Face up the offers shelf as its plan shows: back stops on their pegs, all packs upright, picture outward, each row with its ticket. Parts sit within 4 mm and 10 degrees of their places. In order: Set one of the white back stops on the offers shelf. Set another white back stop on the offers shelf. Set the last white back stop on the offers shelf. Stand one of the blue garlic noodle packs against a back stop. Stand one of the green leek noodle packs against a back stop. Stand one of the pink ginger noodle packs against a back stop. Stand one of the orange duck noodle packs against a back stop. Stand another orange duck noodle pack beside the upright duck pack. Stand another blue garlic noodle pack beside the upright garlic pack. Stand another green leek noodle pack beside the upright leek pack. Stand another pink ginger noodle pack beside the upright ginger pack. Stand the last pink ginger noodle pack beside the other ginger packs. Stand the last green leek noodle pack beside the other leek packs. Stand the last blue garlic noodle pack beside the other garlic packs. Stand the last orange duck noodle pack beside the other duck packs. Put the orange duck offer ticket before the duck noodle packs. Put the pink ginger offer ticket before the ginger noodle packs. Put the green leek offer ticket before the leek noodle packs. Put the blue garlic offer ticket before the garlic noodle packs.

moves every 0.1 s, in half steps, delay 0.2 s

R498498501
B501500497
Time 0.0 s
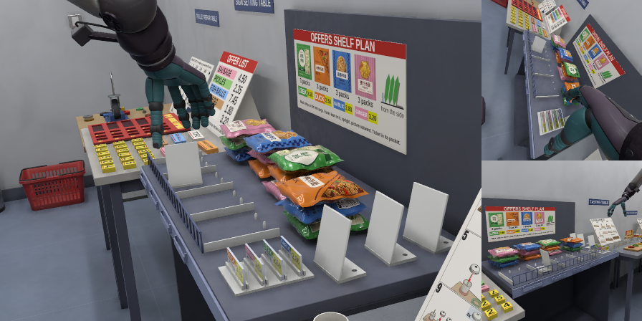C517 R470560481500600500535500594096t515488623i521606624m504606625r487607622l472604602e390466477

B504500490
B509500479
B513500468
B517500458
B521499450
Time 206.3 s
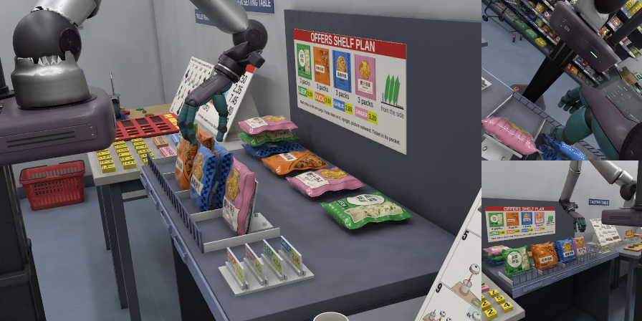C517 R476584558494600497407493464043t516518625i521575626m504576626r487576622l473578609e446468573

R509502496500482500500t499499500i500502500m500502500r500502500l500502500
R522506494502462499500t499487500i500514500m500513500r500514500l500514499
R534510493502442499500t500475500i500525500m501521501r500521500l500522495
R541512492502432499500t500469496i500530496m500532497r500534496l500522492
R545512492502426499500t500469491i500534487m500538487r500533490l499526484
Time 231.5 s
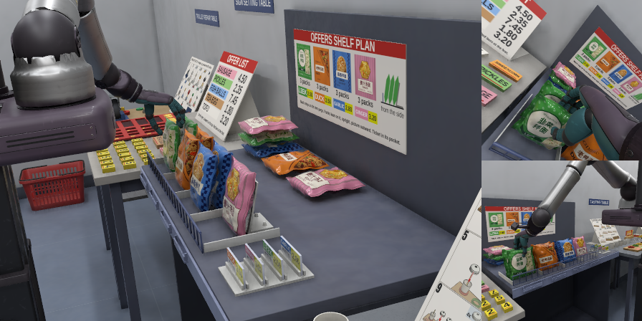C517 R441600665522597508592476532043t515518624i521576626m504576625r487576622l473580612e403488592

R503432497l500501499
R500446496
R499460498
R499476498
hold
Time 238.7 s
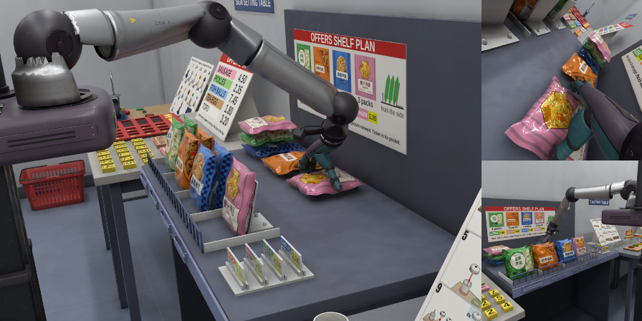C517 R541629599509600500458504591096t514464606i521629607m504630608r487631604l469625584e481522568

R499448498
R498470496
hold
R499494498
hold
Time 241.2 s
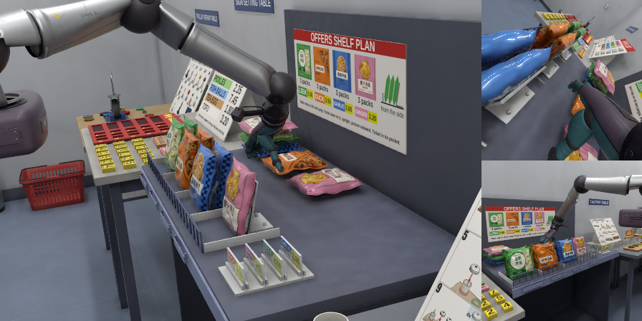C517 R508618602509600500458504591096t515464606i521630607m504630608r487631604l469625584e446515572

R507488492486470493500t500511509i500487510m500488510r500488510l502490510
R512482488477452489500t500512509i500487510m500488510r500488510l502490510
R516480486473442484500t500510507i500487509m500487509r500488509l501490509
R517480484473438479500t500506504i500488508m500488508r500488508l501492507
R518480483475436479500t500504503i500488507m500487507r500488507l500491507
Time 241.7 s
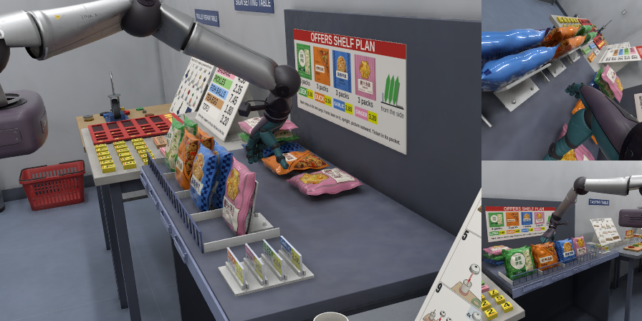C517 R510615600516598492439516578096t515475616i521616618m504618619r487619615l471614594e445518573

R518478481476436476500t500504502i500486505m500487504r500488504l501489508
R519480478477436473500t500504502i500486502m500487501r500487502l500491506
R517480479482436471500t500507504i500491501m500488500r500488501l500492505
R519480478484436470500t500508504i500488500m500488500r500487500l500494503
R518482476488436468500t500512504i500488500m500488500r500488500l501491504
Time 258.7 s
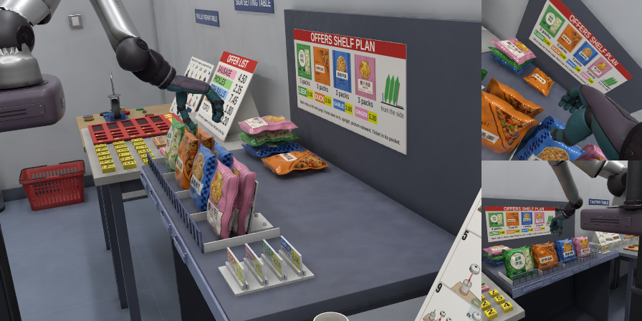C517 R470585611519598505593481533045t515517624i521577625m504577625r488577622l473579609e401479651

B509549500
B508541500
B506534501
B505525501
B503516500
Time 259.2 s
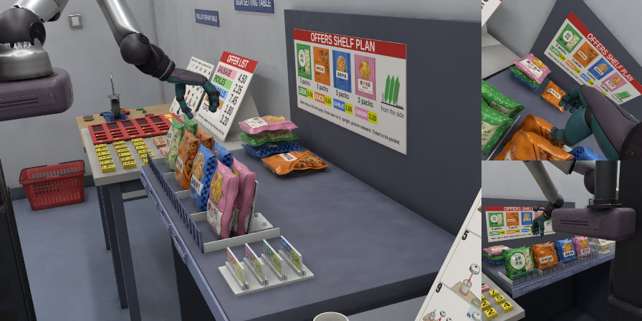C517 R467585638519598505593481533045t515517624i521577625m504577625r488577622l473579609e398479676

B501507500
hold
hold
hold
hold
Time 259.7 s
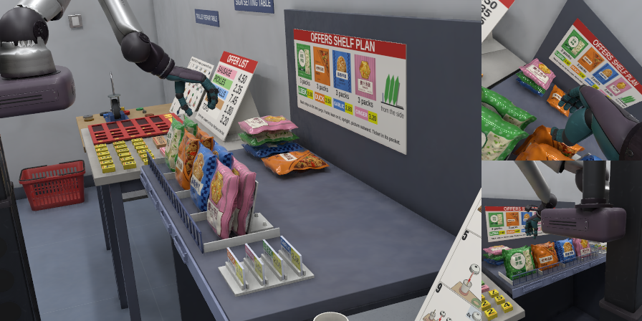C517 R466585644519598505593481533045t515517624i521577625m504577625r488577622l473579609e397479680

R516504517501516502500t500494500i500505500m500505500r500506500l500505500
R537510532503536505500t500482500i500517500m500517500r500516500l500516498
R556514549504554509500t501476500i500524500m500523501r500528500l499524493
R567518559505566511500t500468494i500533492m500535492r500535493l500525489
R572518566507572510500t501470490i500535482m500533486r500534485l497529477
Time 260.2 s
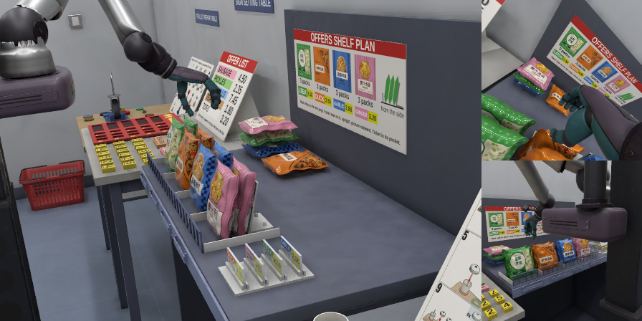C517 R470586647517598504596482521067t515506624i521588626m504588626r488588622l472591608e394477681

R575520567509574509500t501472483i500526483m500528483
R576520569510574508500t499483488
R575520567510574508500t498491491i500506495r500507494l499506493
R573520568512574508500t499497496
R573522568511574506500e548560513
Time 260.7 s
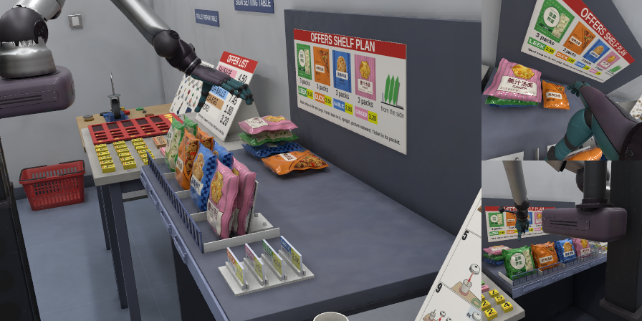C517 R486591661511599502595490470096t515465609i521628608m504629609r488627608l470622587e396479681

R573524568512574503500
R572524566512574503500
R571526564513572500500
R568526561513568500500
R560526554511560499500
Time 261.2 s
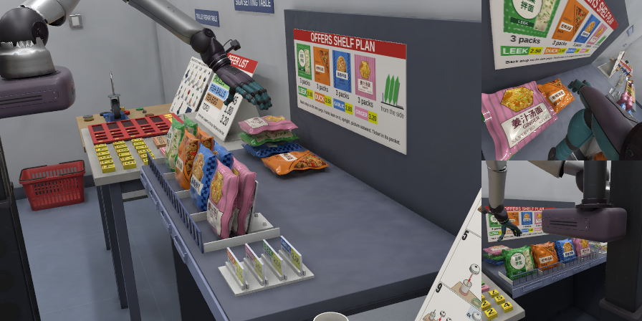C517 R502596676510599506565498424096t515464606i521630607m504630608r488631604l470624585e407494684

R550524545509550500500
R537522532508536498500
R523520522506524499500
R511512510
hold
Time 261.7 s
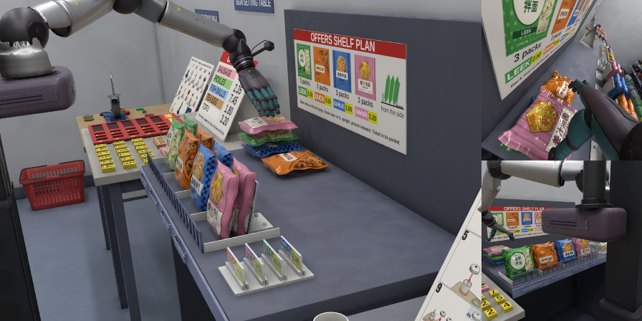C517 R513602686513599508531503405096t515464606i521630607m504630608r488631604l470624585e420512680

hold
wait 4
R498498496
hold
hold
R499526498
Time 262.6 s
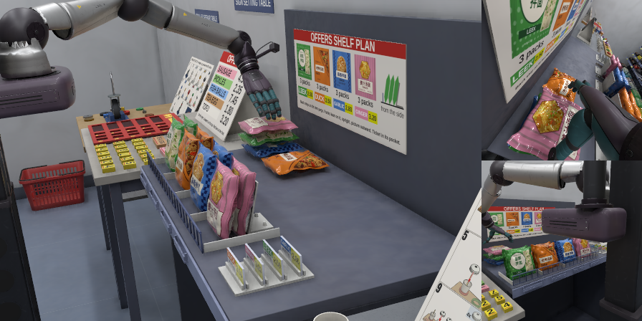C517 R514603687513599509528505404096t515464606i521630607m504630608r488631604l470624585e422514680

R499550498499500498500
R497564499
R497556499
R498538501501488502500
R500524500500474504500
R503510501497452508500
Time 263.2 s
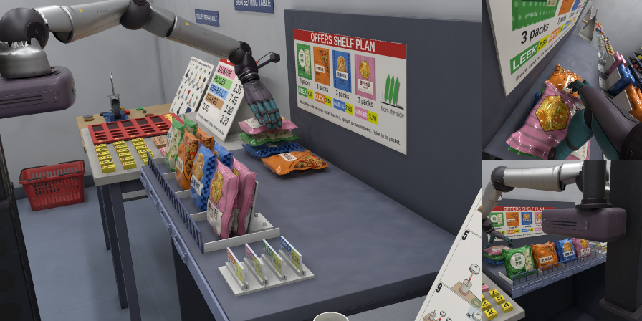C517 R514613688514599508528504404096t515464606i521630607m504630608r488631604l470624585e423522679

R503504503493434510500
R502500504492422510500
R501500502490416511500
R498500501487414510500i500499501
R496500500488414508500
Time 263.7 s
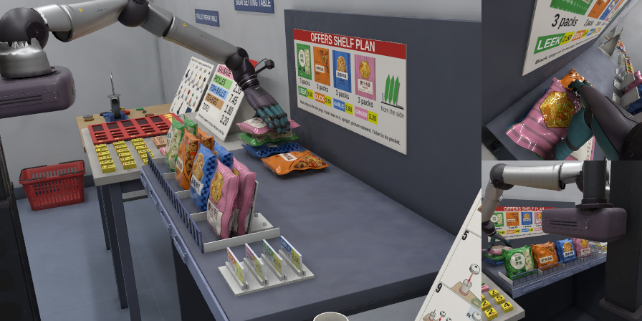C517 R515615689504600508564504423096t516463606i521630606m504630608r488631604l470624585e421515680

R496500500491414504500
R495500498495414503500
R494500496498412501500
R494500496500412500500
R494500496502412499500t499501501
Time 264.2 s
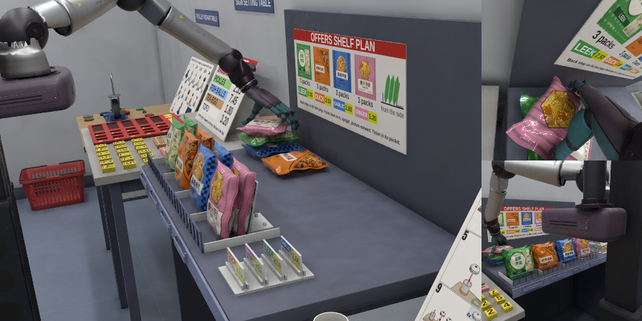C517 R514615689495600501597505476096t516463606i521630607m504630608r488631604l470624585e425503674

R494500496502412499500
R494500496502412499500
R494500496502412499500i500498502
R494500496502412499500t498501501
R497498495504412498500t497501500i500497502
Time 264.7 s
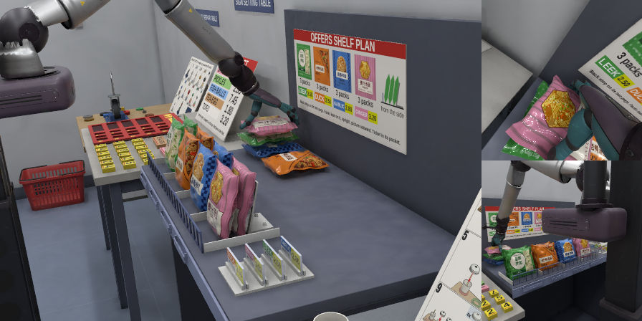C517 R513616689495600497592506539096t516463606i521631606m504630608r488631604l470624585e442495646

R500498491504412498500
R504496489504412498500
R505496487504412498500i500497502
R504496485504412500500
R502498486504412498500t500501501
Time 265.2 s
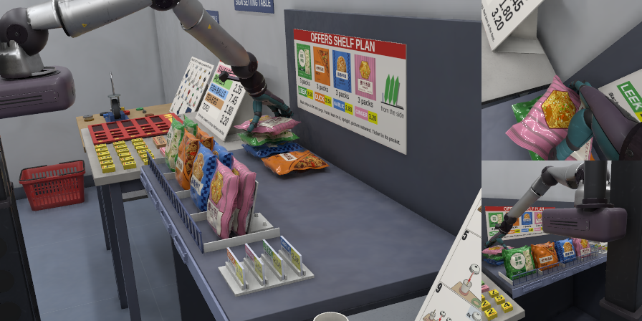C517 R512615689498600494549506587096t514463605i521630607m504630608r488631604l470624585e454514610

R499500487503412497500
R496502491504416494500t500501502i499499500
R497502493503420492500
R497502495503430492500t500501501i499500500
R497498495503444492500
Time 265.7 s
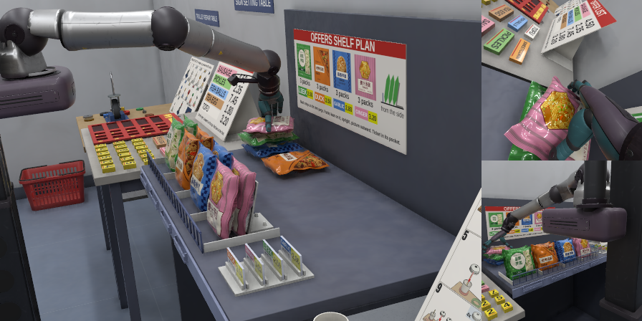C517 R512615688505600496489504599096t514464606i521628608m504630608r488631604l470624585e454532609

R497482497502464495500t500501500
R498460496i501500500
R498436496
R497424497t500499500i501501499e504464485
R497432497
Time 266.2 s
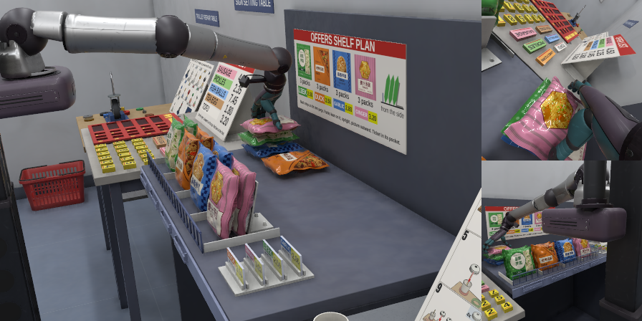C517 R513611687510600500458504591096t515465607i521629608m504630608r488631604l470624585e454531614

R497448497
R497470499
hold
hold
hold
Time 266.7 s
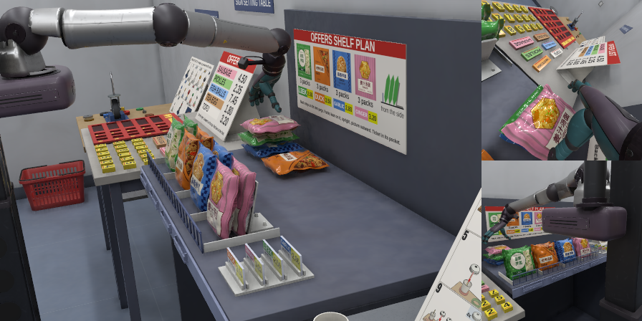C517 R512600687510600500458504591096t515464607i521629607m504630608r488631604l470624585e455526611

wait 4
R497498499
hold
hold
R489494496492484497500t501508507i500488510m500488510r500488510l502489511
R482488495484468494500t501512509
R474482492477452489500t500511508i500488509m500488509r500488510l502488511
R469480490475444485500t500509505i500488508m500487508r500487508l500489508
R465478487474438481500t500505503i500489507m500488507r500487508l500485509
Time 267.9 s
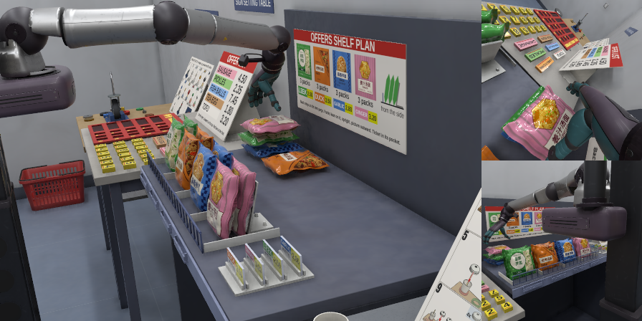C517 R511599687512599496449510585096t515472614i521619616m504620617r488621613l472612597e455524615

R465478485475436479500t500504502i500489506m500488505r500487505
R465478485476436476500t500503502i500487504m500488502r500488502l500490505
R465480485478436475500t500505503i500489502m500489501r500489501l500490503e495456498
R464480484480436472500t500507504i500491501m500487500r500487500l500495502
R463482482484436470500t500508504i500486500m500487500r500487500l500496501
